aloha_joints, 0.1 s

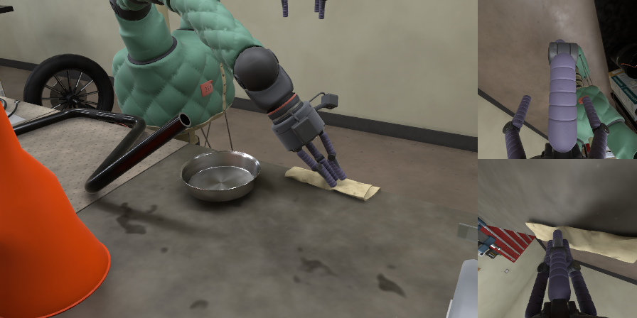R joints 27 62 2 46 13 35 34, 786 -463 918, 58 14 -81, -78 -19 -59, 12. L joints -30 37 6 78 -19 69 38, 540 -55 1126, 0 0 -100, 0 -100 0, 102. Torso joints 263. Camera 1027 -1122 1323, -50 73 -46, 84 54 -5
[-0.519, 0.649, 0.113, 1.370, -0.326, 1.207, 0.665, 1.00, 0.473, 1.078, 0.031, 0.809, 0.233, 0.606, 0.595, 0.11, 0.263]

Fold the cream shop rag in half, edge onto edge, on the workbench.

[-0.519, 0.649, 0.113, 1.369, -0.325, 1.207, 0.665, 1.00, 0.473, 1.093, 0.026, 0.796, 0.230, 0.617, 0.601, 0.12, 0.263]
